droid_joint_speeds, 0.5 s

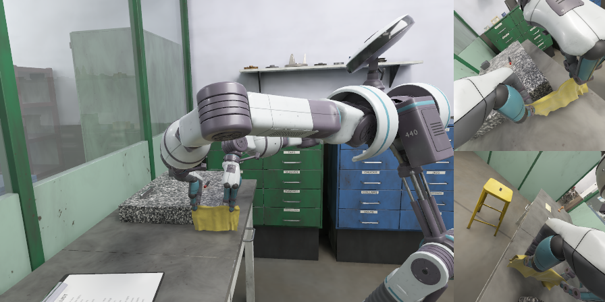R joints 99 -8 -88 88 96 -61 -45, 429 420 953, 7 8 -99, -69 72 1, 0, tips 21 47 154, 26 66 156, 9 56 79. L joints 42 101 -40 110 123 -39 -51, 531 519 951, -1 0 -100, -69 73 1, 0, tips 22 -49 151, 25 -69 153, 9 -56 79. Torso joints 472. Camera -533 1104 1401, 80 -56 -19, -58 -81 -4

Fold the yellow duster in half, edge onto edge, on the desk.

[-0.07, -0.21, -0.11, -0.08, -0.19, 0.15, 0.14, 1.00, 0.000, 0.000, 0.000, 0.000, 0.000, 0.000, 0.000, 0.000, 0.000, 0.18, 0.16, -0.47, -0.07, 0.45, 0.08, -0.59, 1.00, 0.000, 0.000, 0.000, 0.000, 0.000, 0.000, 0.000, 0.000, 0.000, 0.002]
